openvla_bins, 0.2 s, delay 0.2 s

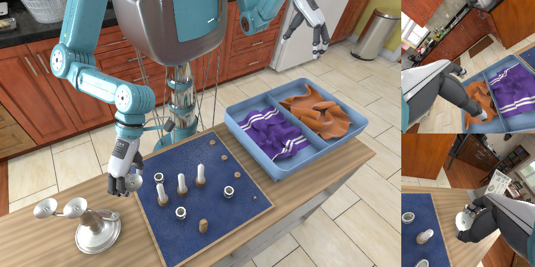R -182 125 586, -1 65 76, -42 68 -59, 48, tips 15 16 124, 24 79 126, 6 79 125. L 311 -270 693, -2 66 75, -69 -55 46, 96, tips 15 12 123, 21 -106 124, 4 -106 125. Base. Camera 713, 2 -66 -75

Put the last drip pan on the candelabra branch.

118 143 117 128 134 137 89 128 128 128 128 128 128 128 128 128 128 128 128 128 128 128 255 128 128 128 128 128 128 128 128 128 128 128 128
